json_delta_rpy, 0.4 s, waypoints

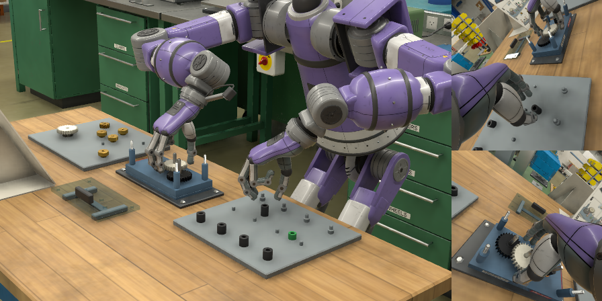R 507 21 58, 0 1 -100, 100 -7 0, 66, tips 15 6 125, 24 87 126, 6 87 126, -10 40 61. L 467 281 63, 2 -3 -100, -71 71 -3, 32, tips 15 -23 125, 23 -69 125, 6 -71 125, -10 -40 66. Base. Camera 1408 1311 662, -59 -73 -34, -78 63 1

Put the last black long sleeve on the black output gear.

{"right": {"position": {"x": -0.4, "y": -0.4, "z": 29.8}, "grip": 0.70, "thumb": {"thumb_x": 0.6, "thumb_y": -0.2, "thumb_z": 0.0}, "index": {"index_x": 0.0, "index_y": 0.6, "index_z": 0.0}, "middle": {"middle_x": 1.0, "middle_y": 1.1, "middle_z": 0.0}, "ring": {"ring_x": 0.0, "ring_y": -0.4, "ring_z": 4.5}}, "left": {"position": {"x": 0.1, "y": 0.1, "z": -14.6}, "rotation": {"roll": 0.4, "pitch": -0.4, "yaw": 0.5}, "thumb": {"thumb_x": 0.1, "thumb_y": -1.5, "thumb_z": -0.5}, "middle": {"middle_x": 0.0, "middle_y": -0.3, "middle_z": 0.2}, "ring": {"ring_x": 0.0, "ring_y": -0.6, "ring_z": 0.0}}, "base": {"forward": -0.1, "left": 0.0, "turn_left": 0.0}}
